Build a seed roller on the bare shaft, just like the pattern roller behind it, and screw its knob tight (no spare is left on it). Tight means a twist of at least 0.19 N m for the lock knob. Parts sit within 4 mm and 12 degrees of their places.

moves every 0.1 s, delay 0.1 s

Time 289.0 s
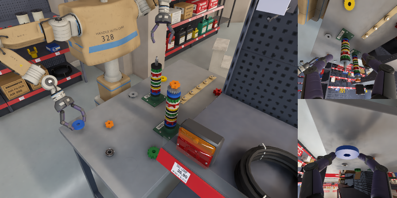C540 R413673411549580465558499581054t500464646i500534646e332583441 L518609512495588452599500489074t500546646i500455647e551545590

R525487501
R531488502500499500500
R534488503
R537486503500498500500
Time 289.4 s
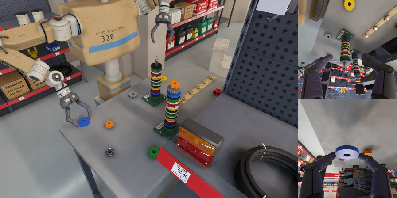C540 R422668411550580465558499581054t500464646i500534646e336584435 L518609511495588452599500489074t500546646i500455647e551545590

R539485502500497500500
R542485502500496500500
R544485502500496500500
R544483504500496500500
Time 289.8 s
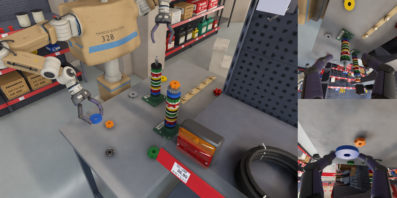C540 R438663412551580467555499584054t500464646i500534646e350586423 L518609511495588452599500489074t500546646i500455647e551545590

R544480507500495501500
R540478511500495501500
R536475515500495500500
R530472520500495500500
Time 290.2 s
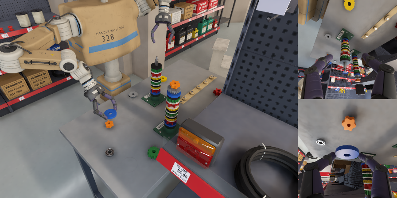C540 R456656414553580471549499587054t500464646i500534646e370584414 L518609511495588452599500489074t500546646i500455647e551545590

R526470525499495500500
R522468528499495500500
R520468529500495500500e538470502
R519467530500495500500
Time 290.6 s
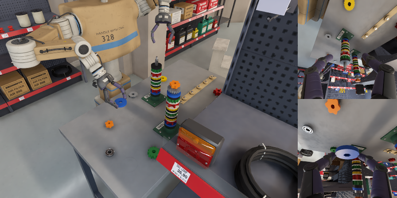C540 R467644423555579474542500591054t500464646i500534646e387576411 L518609512495588452599500489074t500546646i500455647e551545590

R518467530500494501500e532464509
R518467530500494501500e528463512
R518468529501495500500
R519468529501495500500e524468516
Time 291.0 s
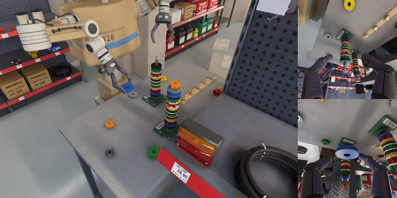C540 R475631435557580479535500594054t500464646i500534646e400561415 L518609512495588452599500489074t500546646i500455647e551545591

R519468529500495500500e520464520
R519468530500495500500
R518469530500496500500
R519468530500496500500e517476521
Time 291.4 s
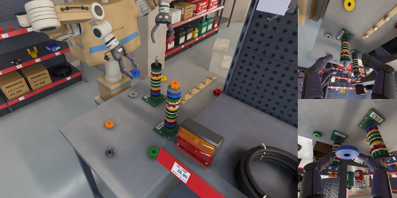C540 R484619447558580483529500596054t500464646i500534646e409547423 L518609512495588452599500489074t500546646i500455647e551545590

R520470530500496500500
R523474529
R526481527501498499500
R528488524
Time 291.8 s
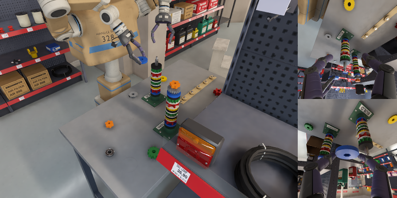C540 R492607459558580485525500597054t500464646i500534646e417538432 L518609512495588452599500489074t500546646i500455647e551545590

R527494521
R524497517
R522499515
R518501512e517500515
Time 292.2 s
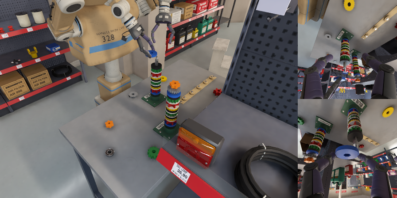C540 R504604468558580486524499597054t500464646i500534646e427537440 L518609512495588452599500489074t500546646i500455647e551545590

R514503510
R508505506
R502508503
R499505500
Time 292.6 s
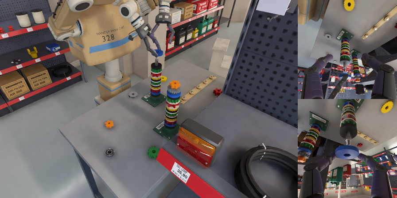C540 R511606472559580486524499597054t500464646i500534646e433537445 L518609512495588452599500489074t500546646i500455647e551545590

R498501500
hold
hold
hold
hold
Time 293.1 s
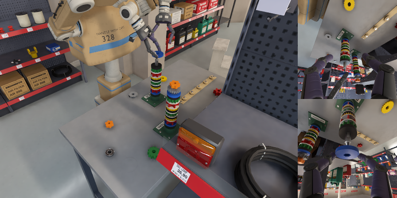C540 R511607472559580487523499597054t500464646i500534646e434538445 L518609512495588452599500489074t500546646i500455647e551545590

R497499499
R496499499
R497499499
hold
hold
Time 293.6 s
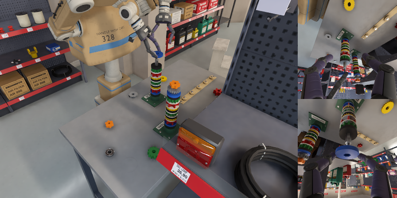C540 R511607472559580487523499597054t500464646i500534646e433538445 L518609512495588452599500489074t500546646i500455647e551545590

R498499500
R497500501
R497502503
R497503503
R497504502
R497504501
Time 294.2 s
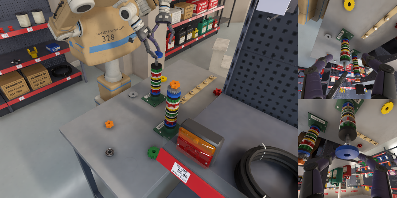C540 R511608473559580487524499597054t500464646i500534646e434538445 L518609512495588452599500489074t500546646i500455647e551545590

R498504500
R498504500
R498504500
R498504501
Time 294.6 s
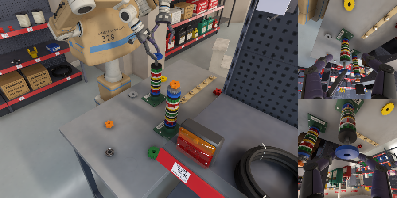C540 R510611473559580487523499597054t500464646i500534646e435539445 L518609512495588452599500489074t500546646i500455647e551545590

R498504500
R498504500
R498504500
R498505500
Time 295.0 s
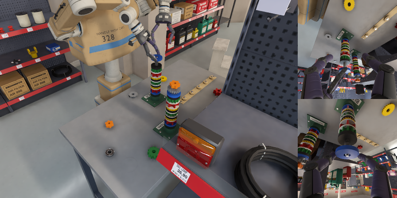C540 R510613473559580487524499597054t500464646i500534646e436540444 L518609512495588452599500489074t500546646i500455647e551545590

R498504500
R498504500
R498504501
R498503501
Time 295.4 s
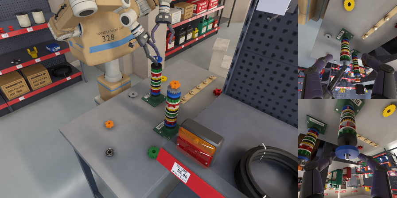C540 R510615473559580487524499597054t500464646i500534646e436542444 L518609512495588452599500489074t500546646i500455647e551545590

R498501500
hold
R498499500
hold
R498502500
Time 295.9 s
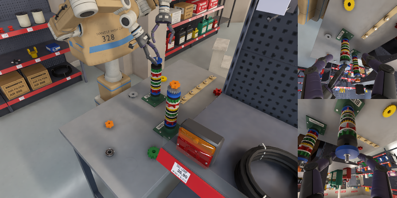C540 R510616473559580487523499597054t500464646i500534646e437542444 L518609512495588452599500489074t500546646i500455647e551545590

R498507500
R498512500
R498513500
R498510500
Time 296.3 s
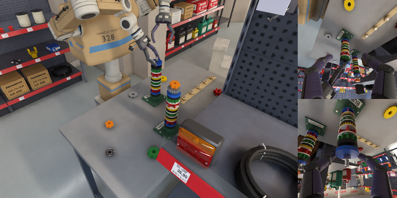C540 R510620473559580487523499597054t500464646i500534646e438544444 L518609512495588452599500489074t500546646i500455647e551545590

R498504501
hold
hold
hold
Rt500505499i500492499
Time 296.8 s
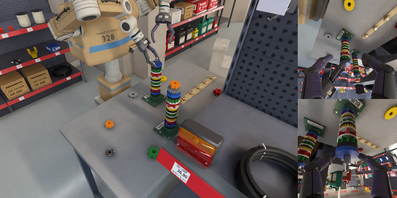C540 R510622473559579486524499597054t500464646i500534646e439546444 L518609512495588452599500489074t500546646i500455647e551545590

Rt500501500i500499500
R498500500t500498500i500502500
Rt500496500i500504500
Rt500491500i500510500
Ri500510500
Rt500496500i500507500
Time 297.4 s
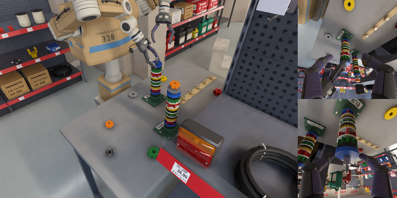C540 R510622473559580487523499597063t500458646i500539646e439546443 L518609512495588452599500489074t500546646i500455647e551545590

Ri500502500
R496497501
R493495502
R488492503
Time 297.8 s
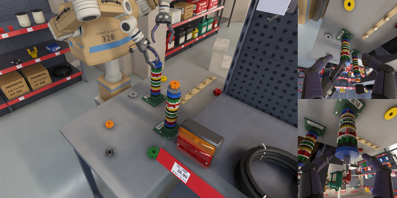C540 R510622473559580487524499597074t500454646i500545646e439546443 L518609512495588452599500489074t500546646i500455647e551545590

R482489503
R479487504
R477487505
R477487505e488485503
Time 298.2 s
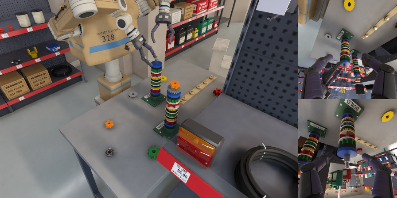C540 R504618474559579487523499597074t500454646i500545646e436542443 L518609512495588452599500489074t500546646i500455647e551545590

R478486505
R482489504
R489494502
hold
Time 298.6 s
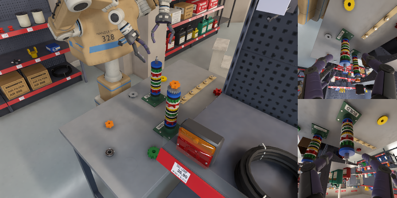C540 R496614476559579487523499597074t500454646i500545646e431536444 L518609512495588452599500489074t500546646i500455647e551545590

hold
hold
R496502495t500505500i500495500
R493506488
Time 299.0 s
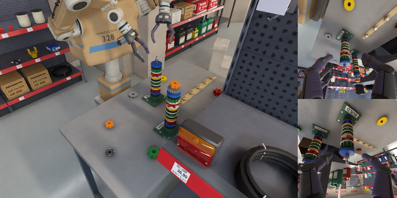C540 R495613476559580487524499597074t500454646i500545646e431536444 L518609512495588452599500489074t500546646i500455647e551545590

R490510480t500505500i500495500
R488512475t500505500i500495500
R486515470t500501500i500498500
R485517466499499500500t500504500i500493500
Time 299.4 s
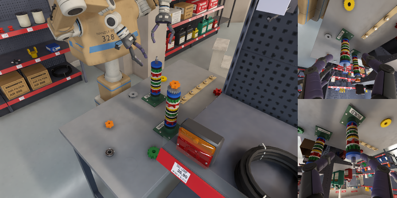C540 R492618469559580487523499597062t500460646i500540646e427540437 L518609512495588452599500489074t500546646i500455647e551545590

R484519463t500502500i500497500
R483520461500499501500t500504500i500495500
R482520459500499501500t500501500i500501500
R481520458500499500500i500501500e455532472
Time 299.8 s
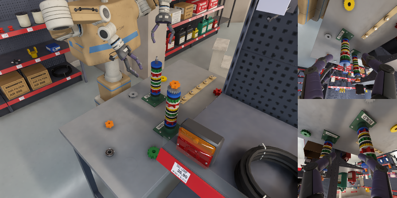C540 R486626454559580487522499598055t500464646i500535647e416550423 L518609512495588452599500489074t500546646i500455647e551545591

R482521458500499500500t500499500
R482522459500498501500
R483522460
R483521460500498500500
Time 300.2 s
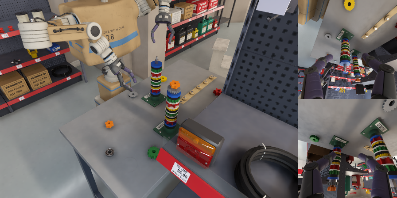C540 R479635437558581489520499598055t500464646i500536647e397564414 L518609512495588452599500489074t500546646i500455647e551545591

R484520460
R483520459499498500500
R483520460499498500500
R483520460500498500500
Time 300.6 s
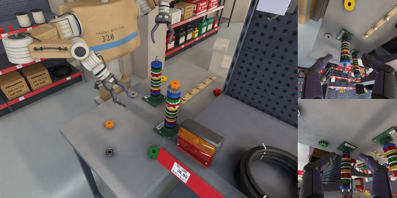C540 R473644420558581490517499598055t500464646i500536647e381575412 L518609512495588452599500489074t500546646i500455647e551545590

R483520459e484509503
R484519458499499501500
R484519458499499501500
R484519461500498500500
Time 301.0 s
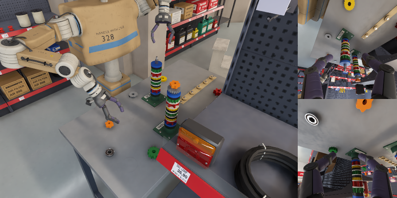C540 R466653402557581492515499599055t500464646i500536647e373579413 L518609512495588452599500489074t500546646i500455647e551545590

R484519462
R484519463499499500500
R486518467
R488517472
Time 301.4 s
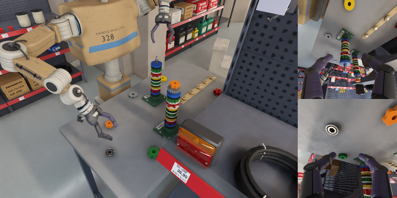C540 R459662386557582494513499599055t500464646i500536647e372583413 L518609511495588452599500489074t500546646i500455647e551545590

R491515479
R493514484
R496513491
R498511498
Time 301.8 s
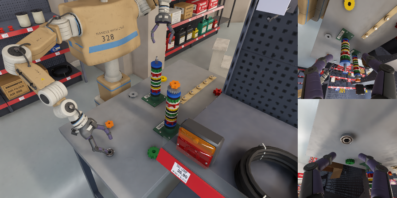C540 R455669376557582494512499599055t500464646i500536647e375586413 L518609511495588452599500489074t500546646i500455647e551545590

R500506501
R500501502
hold
hold
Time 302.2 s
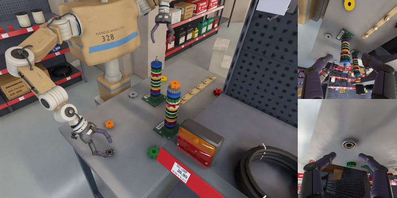C540 R455673375557582493513499599055t500464646i500536647e376588413 L518609511495588452599500489074t500546646i500455647e551545590

hold
hold
R501498502
R501497503
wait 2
